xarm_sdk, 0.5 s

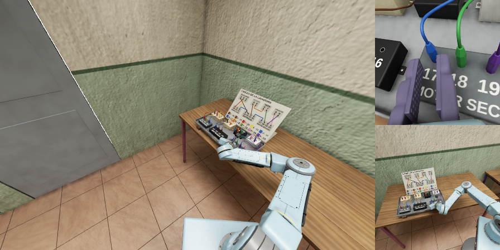R 642 -96 91, 80 -49 -35, -52 -85 0, 16. Base. Camera 25 190 749, 76 5 -65, 6 -100 0
arm.set_servo_cartesian([642.5, -95.5, 90.5, -180.0, -69.6, -31.6])
arm.set_gripper_position(189)
base.move(0.0, 0.0, 0.0)

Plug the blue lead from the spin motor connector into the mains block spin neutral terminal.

arm.set_servo_cartesian([619.0, -80.9, 113.0, -180.0, -69.6, -31.6])
base.move(-0.1, 0.0, 0.0)
